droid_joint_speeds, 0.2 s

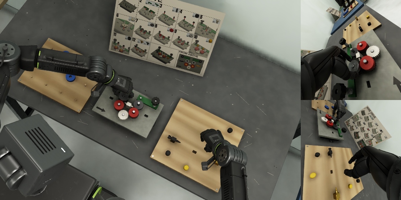R joints 103 87 -119 108 106 -42 -34, 449 -363 147, 0 0 -100, 71 70 0, 11, tips 13 23 104, 13 56 106, 5 36 63, -8 34 55, -18 33 50. L joints 72 30 -94 93 79 -40 -8, 500 -11 74, 1 -2 -100, -32 95 -2, 21, tips 13 -16 105, 13 -61 105, 5 -38 53, -8 -35 47, -19 -35 42. Torso joints 810. Base. Camera 34 -251 1396, 35 10 -93, 46 -89 8

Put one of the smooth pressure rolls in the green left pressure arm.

[0.00, 0.00, 0.00, 0.00, 0.00, 0.00, 0.00, 0.87, 0.000, 0.000, 0.000, 0.000, 0.000, 0.000, 0.000, 0.000, 0.000, 0.000, 0.000, 0.000, 0.000, 0.000, 0.000, -0.04, 0.00, -0.01, -0.02, -0.02, 0.03, -0.03, 0.93, 0.000, 0.000, 0.000, 0.000, 0.000, 0.000, 0.000, 0.000, 0.000, 0.000, 0.000, 0.000, 0.000, 0.000, 0.000, 0.000, 0.000, 0.000, 0.00]
